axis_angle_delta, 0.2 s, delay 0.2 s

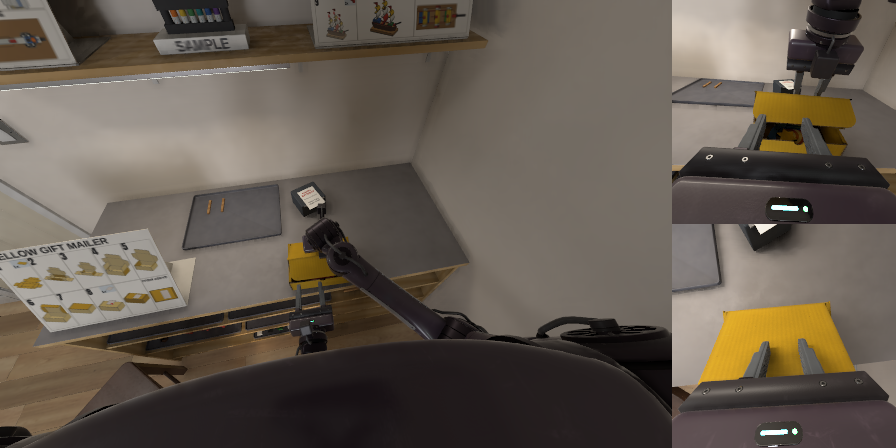R 493 -24 962, 37 0 -93, -1 -100 0, 40. L 360 31 967, 98 -1 -17, -1 -100 0, 51. Base. Head -9 54. Camera 125 -11 1606, 57 -9 -81, -15 -99 0

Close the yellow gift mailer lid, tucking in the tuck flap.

right position: 0.0 0.0 0.0
left position: 3.1 -2.8 0.0; rotation: -0.46 -0.35 -0.82 0.2
base: 0.0 0.0 0.0
